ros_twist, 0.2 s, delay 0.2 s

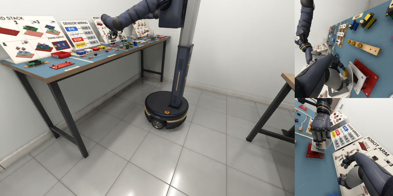R 706 -80 966, 15 22 -96, 55 80 26, 33, tips 15 23 125, 24 71 125, 7 71 125, -10 41 66, -22 39 60. L 646 96 925, 47 -15 -87, 31 95 0, 17, tips 13 -24 125, 15 -68 125, 6 -43 73, -10 -41 65, -21 -39 59. Base. Camera -372 1202 1127, 39 -73 -55, -88 -48 2

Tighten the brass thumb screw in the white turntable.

right_twist: {linear: {x: 0.000, y: 0.000, z: 0.000}, angular: {x: 0.00, y: 0.00, z: 0.00}}
right_gripper: {position: 0.033}
right_thumb: {thumb_x: 0.000, thumb_y: 0.000, thumb_z: 0.000}
right_index: {index_x: 0.000, index_y: 0.000, index_z: 0.000}
right_middle: {middle_x: 0.000, middle_y: 0.000, middle_z: 0.000}
right_ring: {ring_x: 0.000, ring_y: 0.000, ring_z: 0.000}
right_little: {little_x: 0.000, little_y: 0.000, little_z: 0.000}
left_twist: {linear: {x: 0.003, y: -0.003, z: 0.003}, angular: {x: 0.00, y: -0.03, z: 0.09}}
left_gripper: {position: 0.000}
left_thumb: {thumb_x: 0.006, thumb_y: -0.067, thumb_z: -0.015}
left_index: {index_x: 0.010, index_y: 0.052, index_z: -0.013}
left_middle: {middle_x: 0.001, middle_y: -0.004, middle_z: -0.007}
left_ring: {ring_x: 0.000, ring_y: 0.000, ring_z: 0.000}
left_little: {little_x: -0.001, little_y: -0.005, little_z: -0.006}
cmd_vel: {linear: {x: -0.001, y: 0.000}, angular: {z: 0.00}}
